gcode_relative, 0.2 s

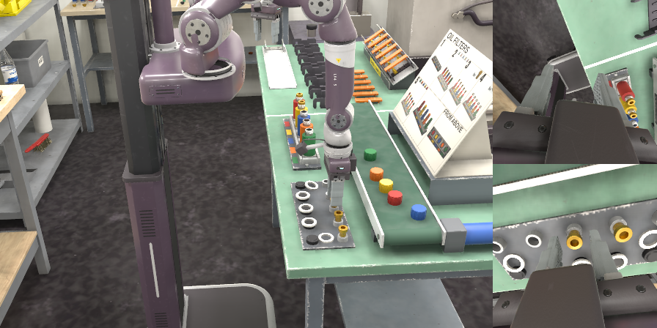R 363 -282 911, -1 0 -100, -1 -100 0, 40. L 246 476 1110, 0 1 -100, 84 -54 -1, 57. Base. Camera 118 -1517 1683, 2 88 -47, 100 -4 -4

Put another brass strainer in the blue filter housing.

T1 G91 G1 X0.4 Y0.4 Z-1.2
T2 G91 G1 X-0.3 Y0.1 Z0.0
